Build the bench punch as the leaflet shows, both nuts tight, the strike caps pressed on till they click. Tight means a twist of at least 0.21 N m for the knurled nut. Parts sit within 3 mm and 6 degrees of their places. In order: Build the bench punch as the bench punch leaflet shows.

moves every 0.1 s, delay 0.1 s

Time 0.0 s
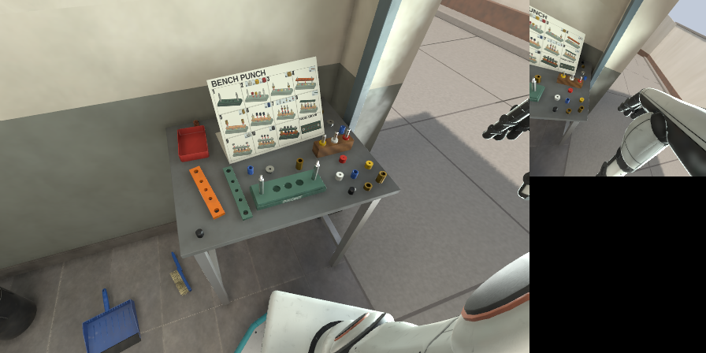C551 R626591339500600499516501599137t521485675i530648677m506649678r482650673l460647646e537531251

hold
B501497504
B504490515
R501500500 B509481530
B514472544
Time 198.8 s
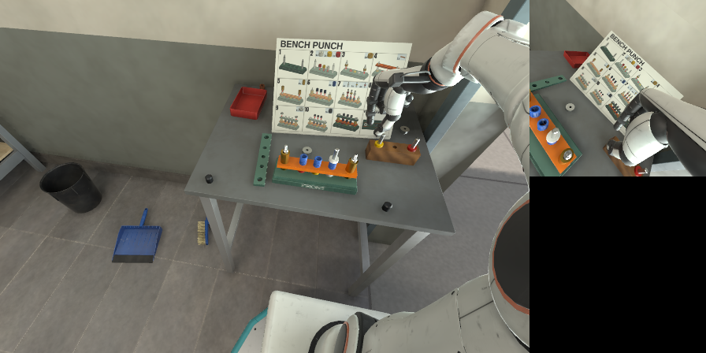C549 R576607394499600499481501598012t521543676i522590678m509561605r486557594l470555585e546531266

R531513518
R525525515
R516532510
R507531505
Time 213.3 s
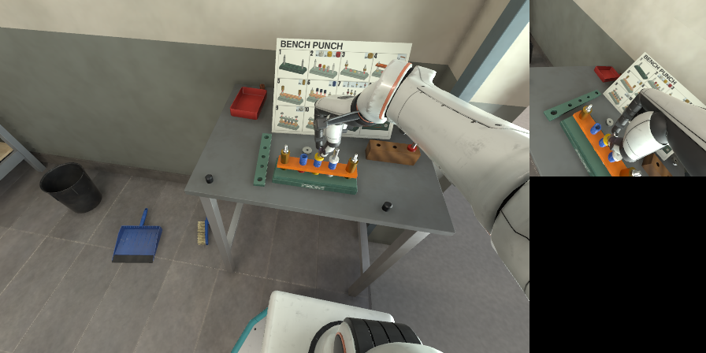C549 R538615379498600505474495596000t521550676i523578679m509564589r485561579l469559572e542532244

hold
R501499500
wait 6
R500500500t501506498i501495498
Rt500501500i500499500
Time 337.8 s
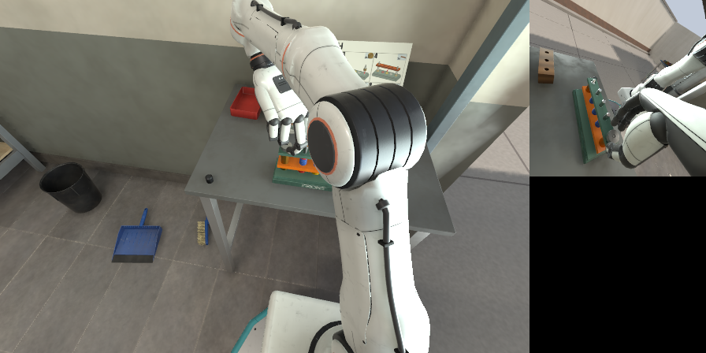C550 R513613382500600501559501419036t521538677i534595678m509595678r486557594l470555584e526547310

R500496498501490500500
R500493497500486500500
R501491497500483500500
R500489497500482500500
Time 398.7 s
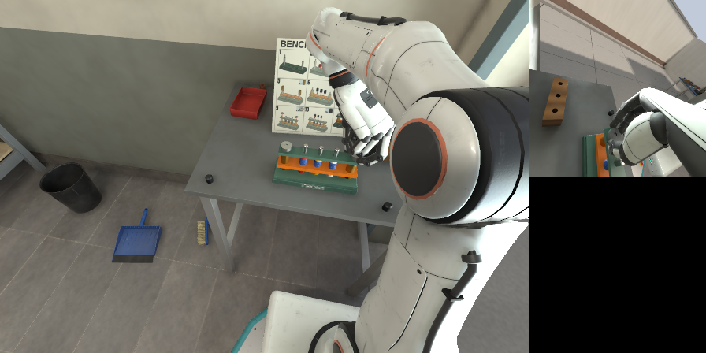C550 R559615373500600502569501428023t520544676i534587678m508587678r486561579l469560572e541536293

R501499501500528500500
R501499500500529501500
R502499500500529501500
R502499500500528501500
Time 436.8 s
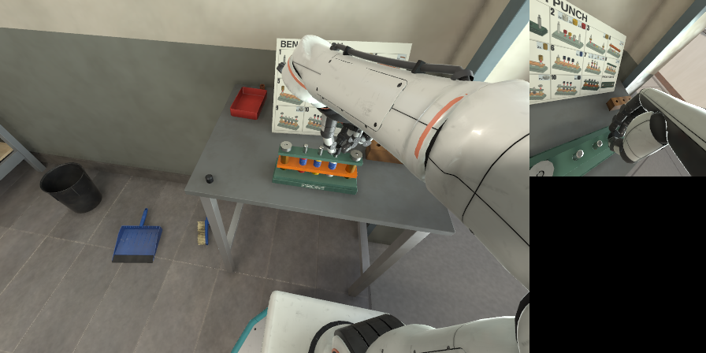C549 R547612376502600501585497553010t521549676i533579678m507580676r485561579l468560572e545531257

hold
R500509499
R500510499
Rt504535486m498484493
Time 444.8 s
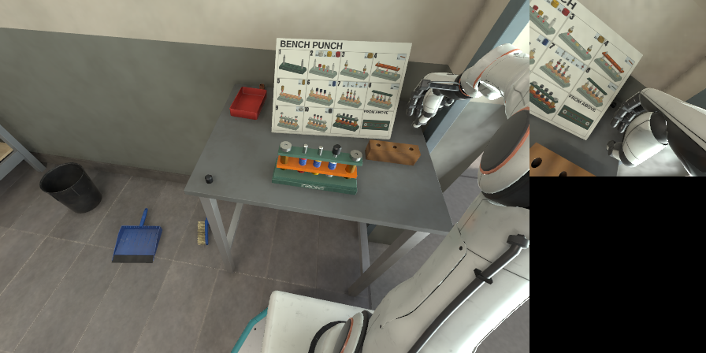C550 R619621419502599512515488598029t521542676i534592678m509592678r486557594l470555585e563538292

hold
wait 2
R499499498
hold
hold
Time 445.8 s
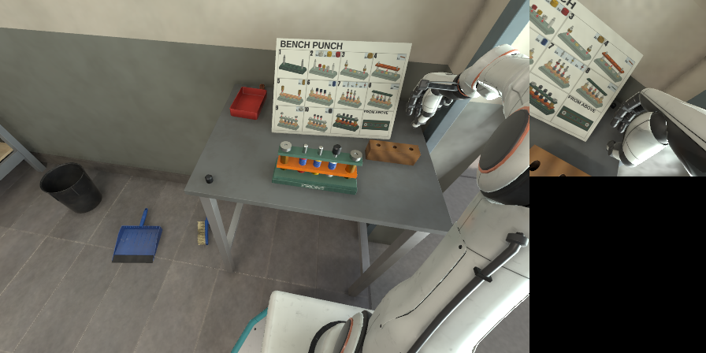C549 R619621421502599513515487598029t521542676i534592678m509592678r486557594l470555585e563538293

R505512524
R505513526
R505512527
R505511527
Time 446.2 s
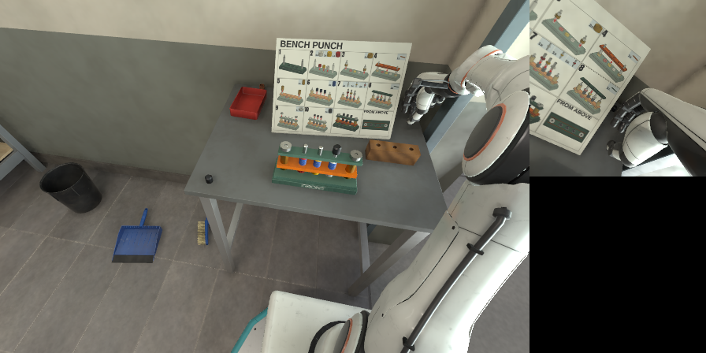C550 R621628433502599512514488598029t521542676i534592678m509592678r486557594l470555585e568546305

R505509528502501500500
R505507528
R505505529
R505503530
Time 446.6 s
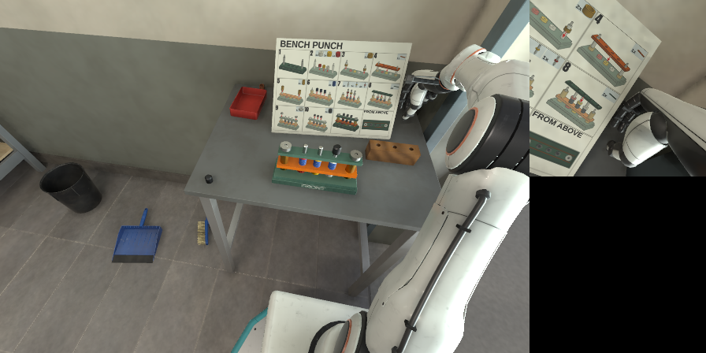C550 R623631444502599512515488598029t521542676i534592678m509592678r486557594l470555585e572552312

R504503531
R504503531
R505503529
R505502525
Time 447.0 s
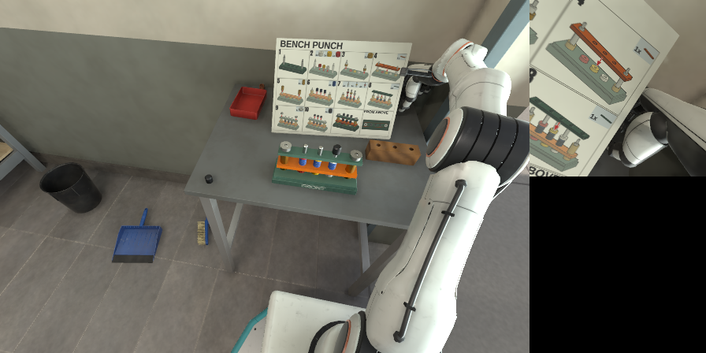C550 R625634458502599512515488598029t521542676i534592678m509592678r486557594l470555585e575564323

R504501521
R502500515
R501500509
hold
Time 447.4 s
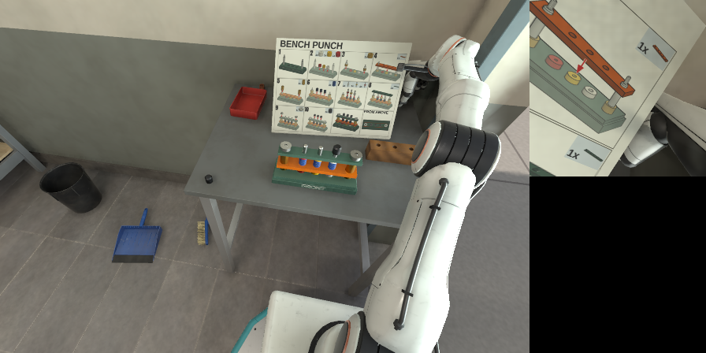C550 R626635466502599512515487598029t521542676i534592678m509592678r486557594l470555585e578577331

hold
R500499500
hold
hold
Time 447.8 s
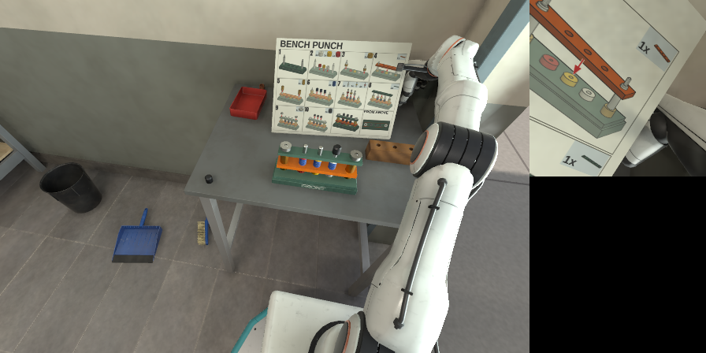C550 R627635467502599513515487598029t521542676i534592678m509591678r486557594l470555585e578577332

hold
R499500500
R499503502
R499507502m500501500
R500510501m500503500
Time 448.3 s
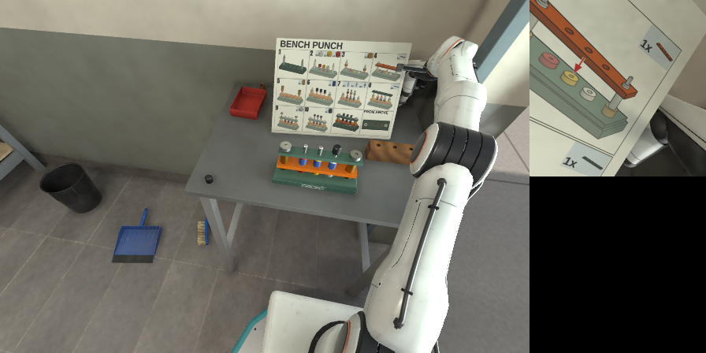C550 R627635468502599514516486598028t521542676i534592678m509588678r486557594l470555585e578578332

R500511501
R499510500m500506500
R499509500
R499508500m500508501
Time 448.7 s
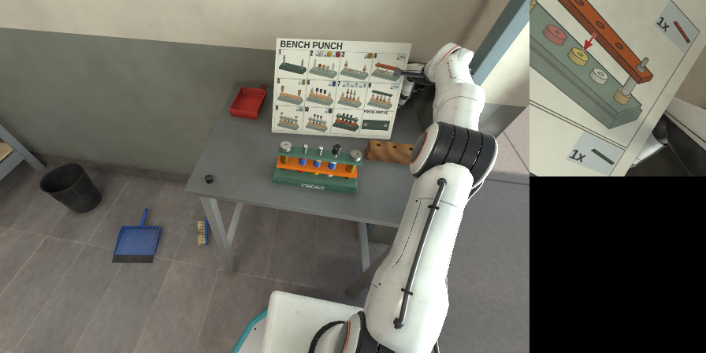C549 R627638468503599515516484597027t521541676i534592678m509587677r486557594l470555585e578577332

Rm500510502
R499506501
Rm500511503
hold
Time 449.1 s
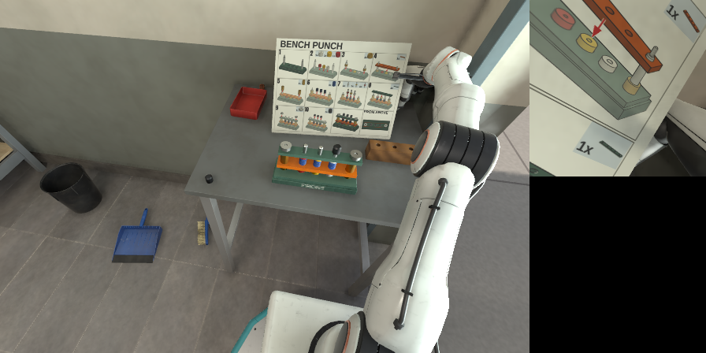C549 R627640468503598517516483597027t521542676i534592678m509588676r486557594l470555585e578576332

Rm500512503
hold
Rt500502500i500499500m500502501
Rt500504500i500497500m500496500
Rm500495500
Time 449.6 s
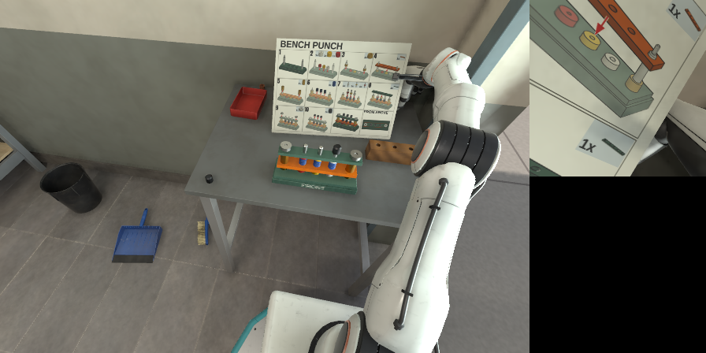C549 R627640469504598517516482597028t521542676i534592678m509590678r486557594l470555585e578576332

R498504499t500503501i500497501m500495500
Rt500498500i500496500m500495500
Rt500497500i499496500m500495500
Ri499494500m500500499
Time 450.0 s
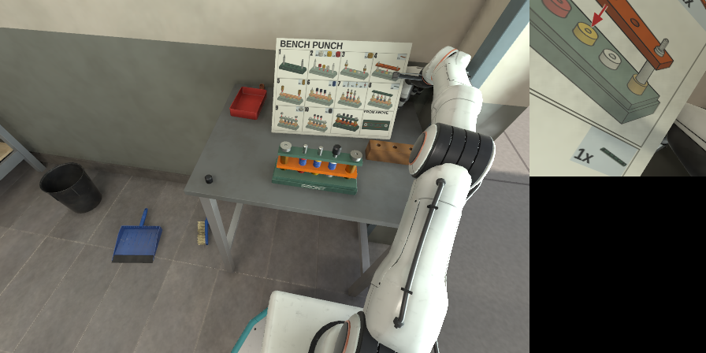C550 R627641468502599514515486598019t521545677i534588678m509583678r486557594l470555585e578579332

Rm500502500
Ri500495500
Ri500494500
Ri500494500
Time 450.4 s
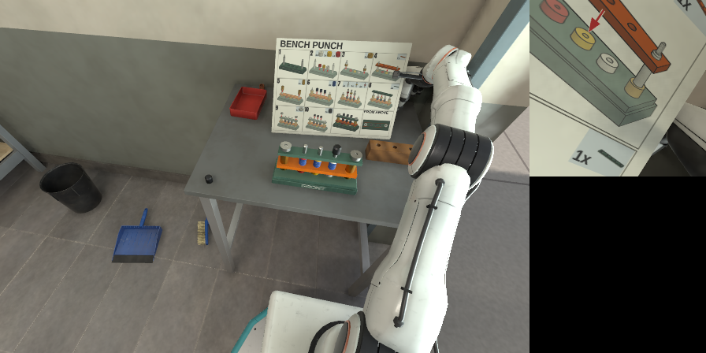C550 R627641468502599513515487598019t521542676i533582678m509582678r486557594l470555585e578579332

Ri500497500
Rt501505499i500499499m500498499r500500499l500500499
Rt501507499m500497499r500500496l500500497
Ri499499499l501500496
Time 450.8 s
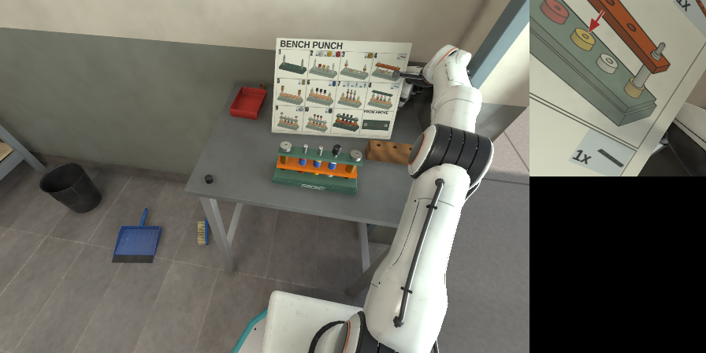C550 R627641468502599513515487598017t521542676i534579679m509582678r486557594l470555584e578579332

Ri499496499r500500496
Ri499495498m500498499r500500496l501501496
Rt500506499i499494498m500497499r500500496
Rt500507498r500501496l500501497
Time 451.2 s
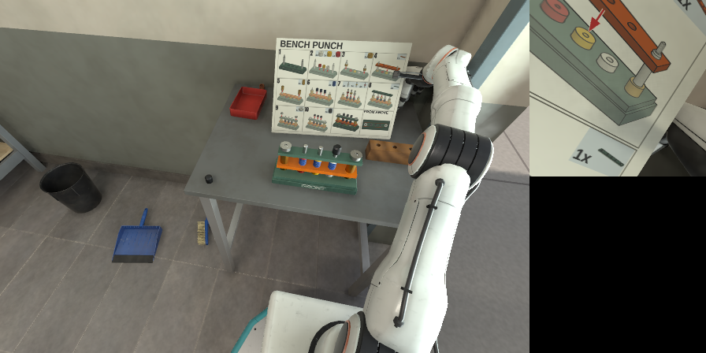C550 R627641468502599513515487598014t521544676i534579678m509580677r486557589l471556580e578579332

Rr500501496l500501497
R499498498t501508498m500497499r500501496l500501497
R499497497r500501496l500501497
R499496495
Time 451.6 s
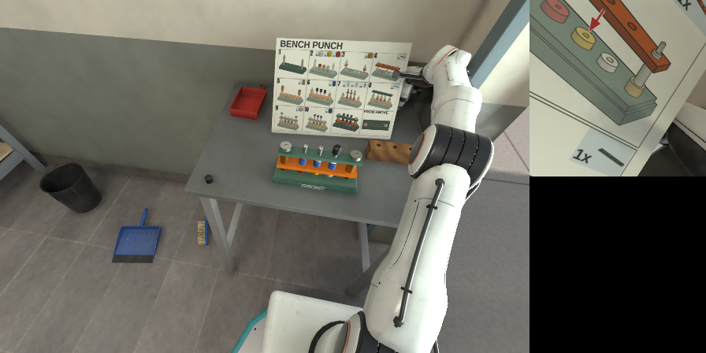C550 R626641468502599513515487598014t521545676i534579678m509580677r486558583l470557575e578578332

R498496493r499501497l500501498
R498494489
R497491484r499502498l500501499
R496489479
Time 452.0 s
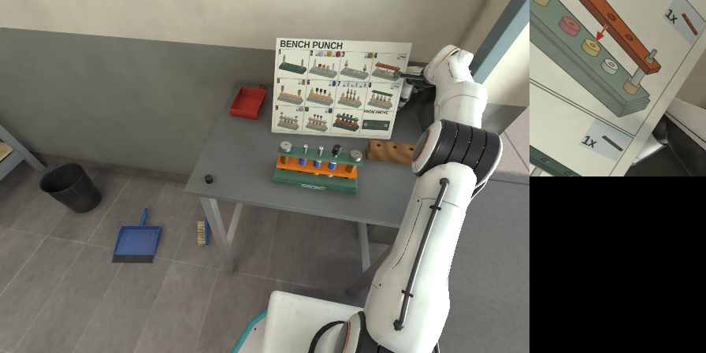C550 R626639464502599513515486598014t521545676i534579678m509580677r486559580l469559573e577571328

R495488474
R495489471t502510498i499494498m500496498r500501499
R495490470t502511497
R495491470i499493498
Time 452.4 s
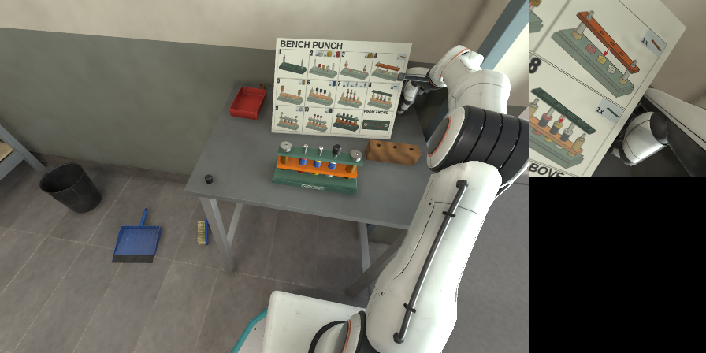C550 R624635455503599514515486598013t521545676i534579678m509580677r486560580l469559572e574561321

R495491470
R495490470
R494489471
R494487472
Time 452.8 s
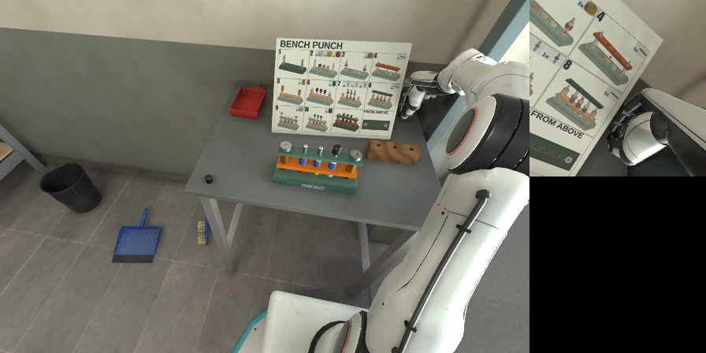C550 R623632442503599514516485598013t521545676i534578678m509579677r486561579l469559572e571551311

R495486472
R495486472
R495486474
R495487478
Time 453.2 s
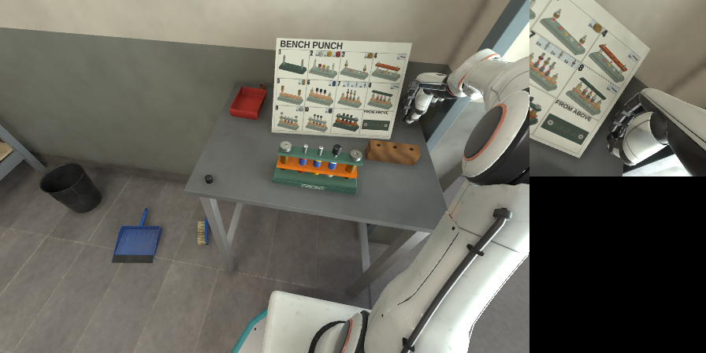C550 R620626430503599514516485598013t521545676i534578678m509579677r486561579l469559572e567543301

R496489482
R497492487
R498495491
R499497495t503509498i498494498
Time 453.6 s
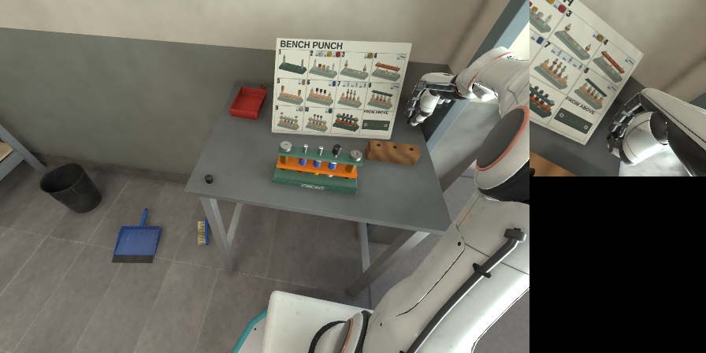C550 R619622422502599514515486598013t521545676i534578678m509579677r486561579l469559572e563539294

Rt502508498i498495498m499497499
hold
hold
hold
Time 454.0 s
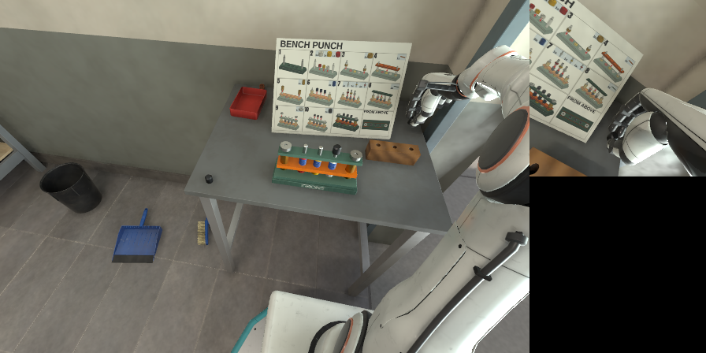C550 R619622421502599513515487598013t522545676i534579678m508579677r486561579l469559572e563539293

R497492490
R494485480
R490478471500499500500
R486477467t502509498i499494498
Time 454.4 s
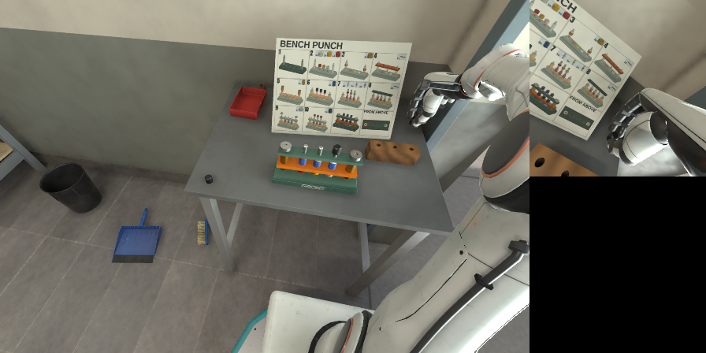C550 R617619417502599514515486598013t522545676i534579678m508579677r486561579l469559572e561537289

R479477468499497500500t502511498i499493498m500496499
R471479471498494501500m500496498
R463484477497490501500
R458488483497488501500t501511497
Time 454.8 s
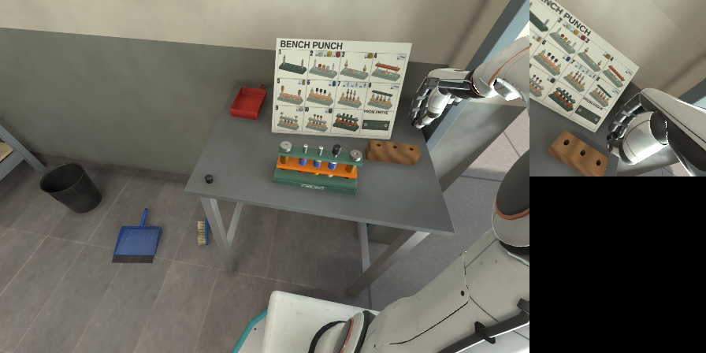C549 R609609404502599514511486598012t522545677i534579678m509579677r486561579l469559572e553532276

R455490486497487502500
R455489486497487502500
R457488486498487502500
R457488485498487502500
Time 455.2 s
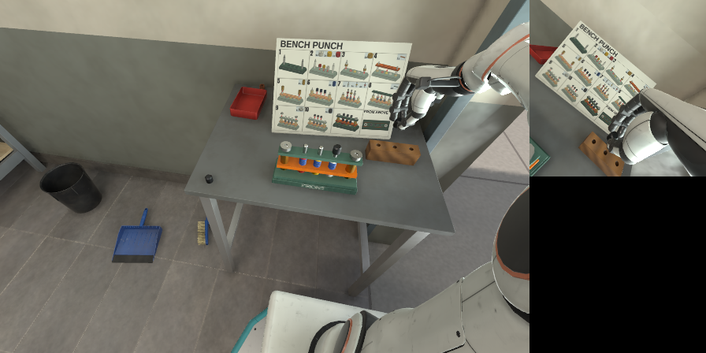C549 R590604397499599511493489599012t521545677i534578678m509579677r486561579l469559572e547531267

R457489486498487502500
R457490486498488502500
R455494486498492502500
R455497485498496501500
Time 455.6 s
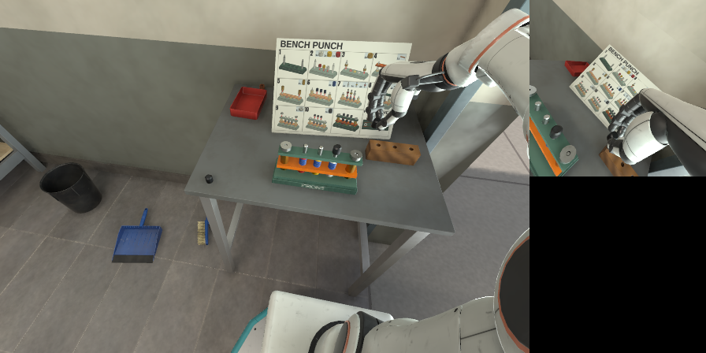C549 R572600391497600508475491596012t521545677i534578678m509579677r486561579l469559572e543530260

R455500484499498501500
R455500484
R456501485
R457502486
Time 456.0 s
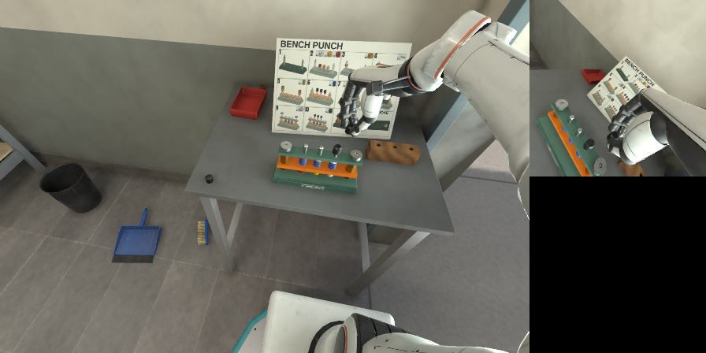C549 R552600384496600507472492596012t521545677i534578678m509579677r486561579l469559572e540531249

R467509489
R479515493
R491516497
R498512499t501509498m500497499
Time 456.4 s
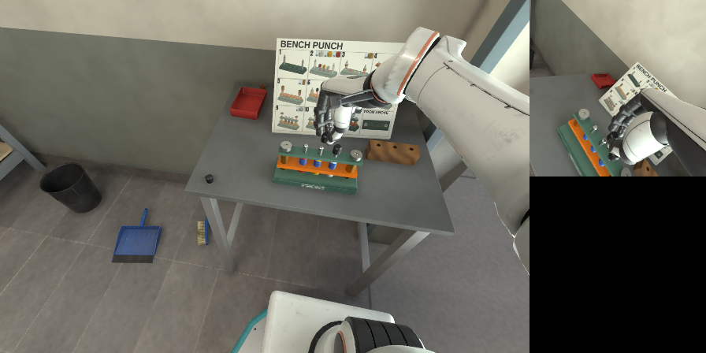C549 R538604379496600507472492596012t521545677i534578678m509579677r486561579l469559572e542533241

R501507499t502510497
Rt501507498i498494498m500498499
Rm500498499
hold
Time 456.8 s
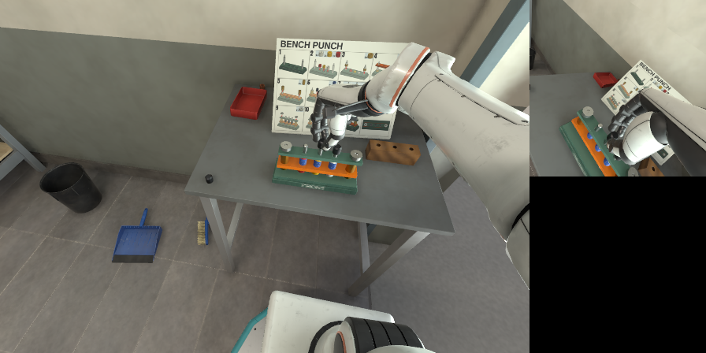C549 R537607379495600507472492596013t521545676i534578678m509579677r486561579l469559572e542533241

Ri499495498
R500499500
hold
hold
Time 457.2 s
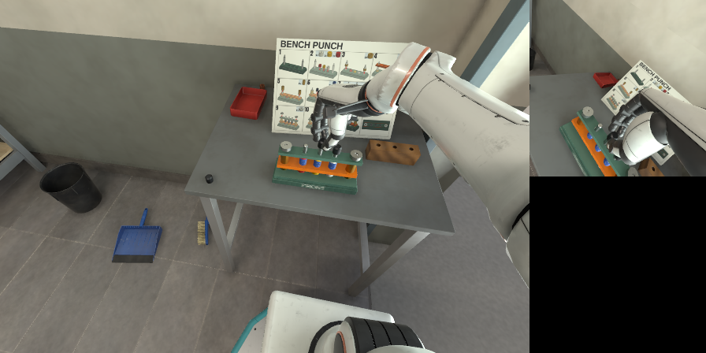C549 R537607379495600507472492596013t521545676i534578678m509579677r486561579l469559572e542533242

hold
hold
hold
R502500500
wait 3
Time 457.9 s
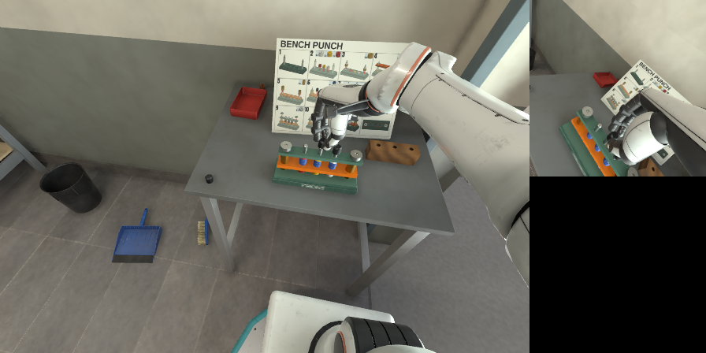C549 R538607379495600507471492596013t521545676i534578678m509579677r486561579l469559572e542533242

R500500499499500499500
R499501500498500498500
R499502500
R500502500
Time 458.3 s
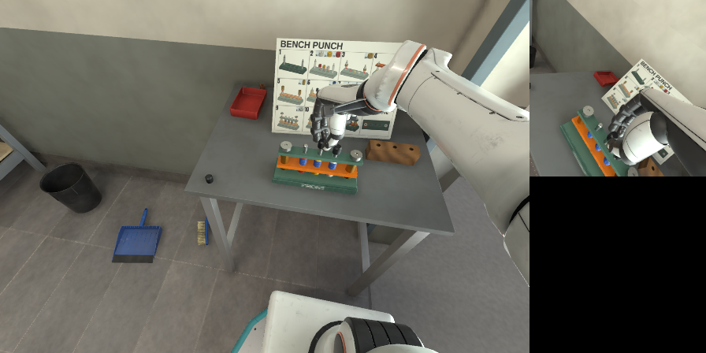C549 R537608379497600505471494596013t521545676i534578678m509579677r486561579l469559572e542533242

R501502499
R501502499
R501502499
R500502500
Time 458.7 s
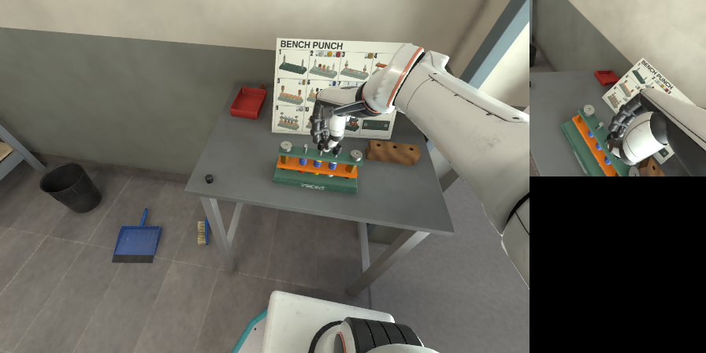C549 R537609379497600505471494596013t521545676i534578678m509579677r486561579l469559572e542532243

R500502500
R500502499
hold
hold
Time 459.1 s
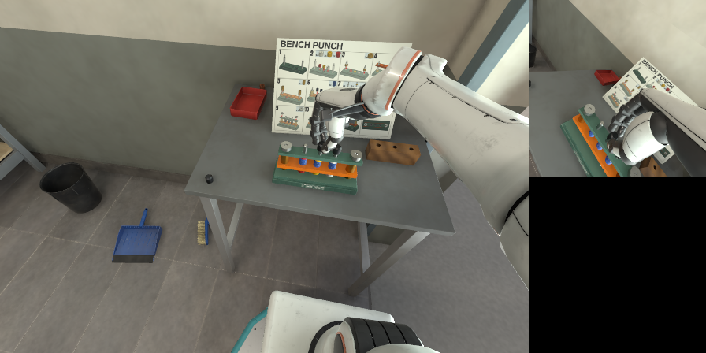C549 R537610379497600505471494596013t521545676i534578678m509579677r486561579l469559572e542532243

hold
Rt502514496i498492497m500496498r500500501l501500501
Rt503522493i497488495m500492496
R501500499t503525492i497487495m499491496
R501500498i497486495m499490496r500501499
Rl500500499
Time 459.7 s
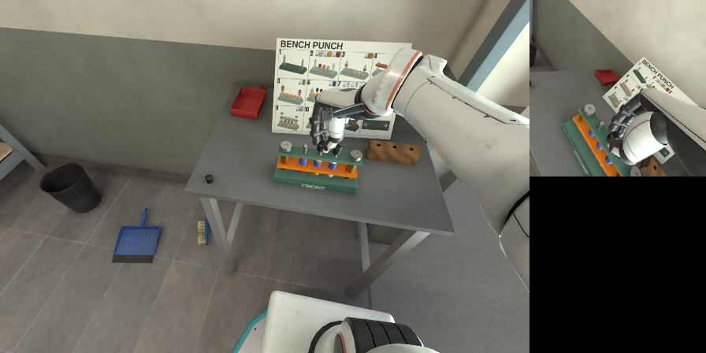C549 R537610379497600505471494596011t521546676i534578678m509579677r486560581l469559573e542532243

R501501499i496486495
R501502500
R500502500
R500502499
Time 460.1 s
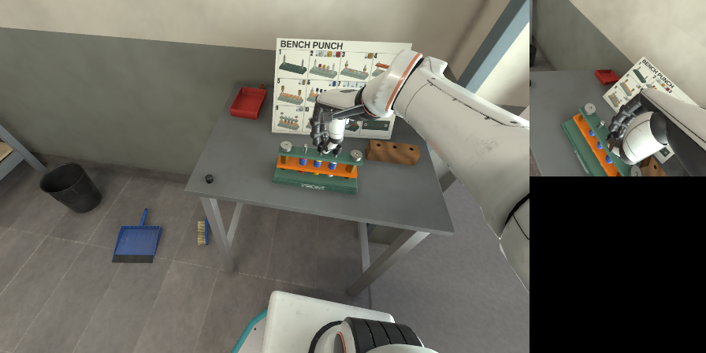C549 R537611379497600505471494596011t521546676i534578678m508578677r486561580l469559572e542533243

hold
R501501499t503526491i497485494m500490495
Rt504529489i496484493m500488494
Rt504532488i496482493m499487494
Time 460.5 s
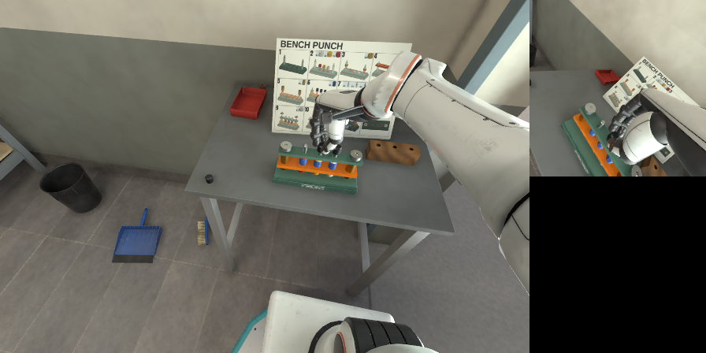C549 R537611379497600505471494596011t521546676i534578678m508578677r486561580l469559572e542533243

Rt504534487i496481492m499486493
Ri496481492
hold
R500501500
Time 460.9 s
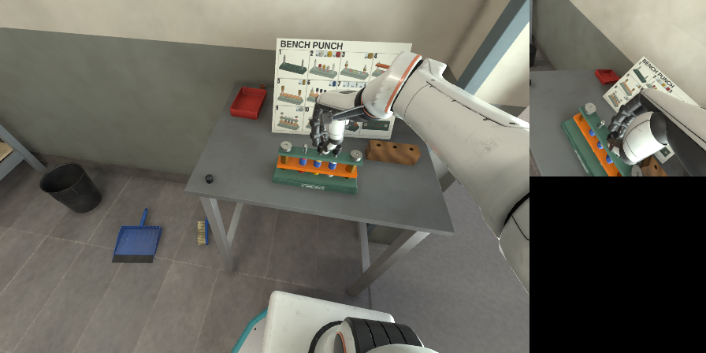C549 R537611379497600505471494596010t521547676i535577678m509578677r486561580l469559572e542533243

R500502500
hold
R500503499
R500504499
R500505499
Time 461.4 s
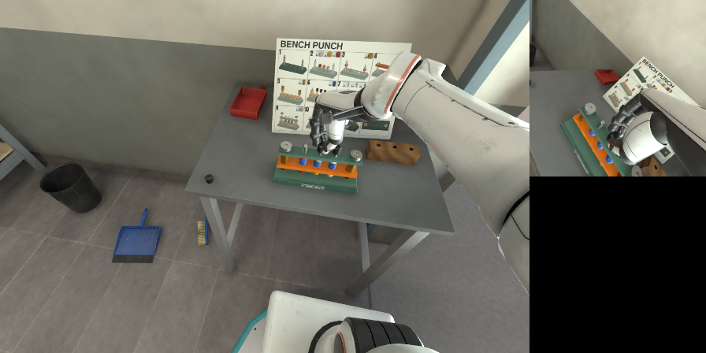C549 R537611379497600506471494596010t521547676i534578678m509578677r486561580l469559572e542532243

R500507499
R500508499
R500508499
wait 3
R500509499
hold
R500510499i496483493
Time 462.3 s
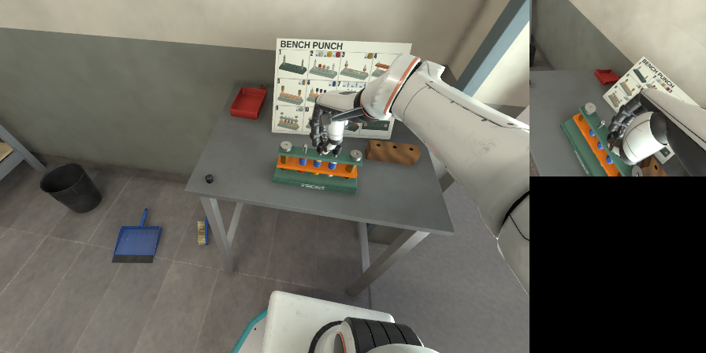C549 R537612379497600506472493596010t521547676i535577678m509578677r486561580l469559572e542532243

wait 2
R500507499
R500504499
R499502499
R499500499
R500499500
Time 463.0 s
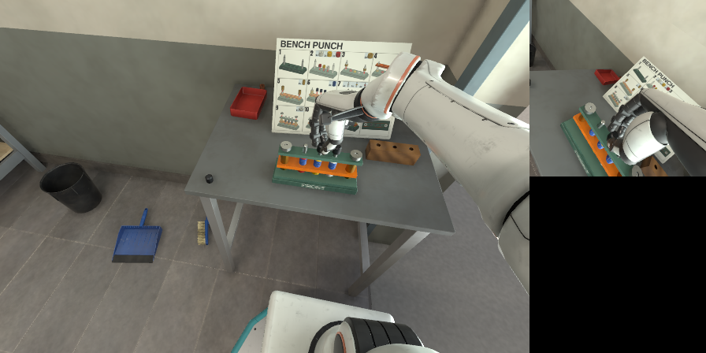C549 R537611379497600506471494596010t521547676i535577678m509578677r486561580l469559572e542533243

R500497500
Rt503527491i495487495m499489495r499501499
R500496499t503525492i496488495
Rt503528490i496486494m499488494
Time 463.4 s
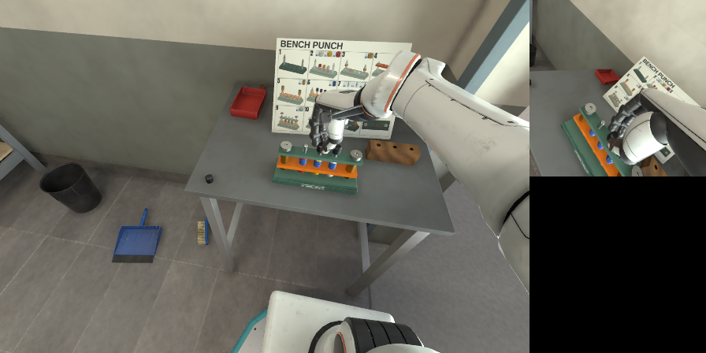C549 R537611379497600505471494596010t521547676i535577678m509578677r486561579l469559572e542532243

Rt504532488i496483493m499486493
Rt504533487m499485493
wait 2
R500498500t502517495i498491497m500493497
R500500500t500500501i500499500m500500499
Rt500499500i500501500m500501500
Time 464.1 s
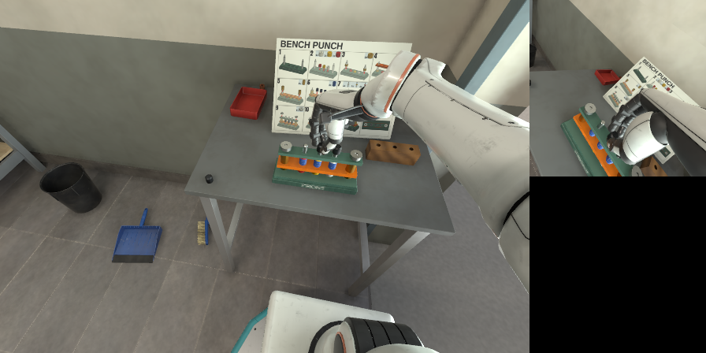C549 R537611379497600505471494596011t521546676i535578678m509578677r485562579l469559572e542532243

Rt500499500i500502500m500502500
Rt500499499i500502500m500502500
Rt500498499i500503500m500503500
Rt500493499i499512499m500511500r500498505l501498504
Rm500513500
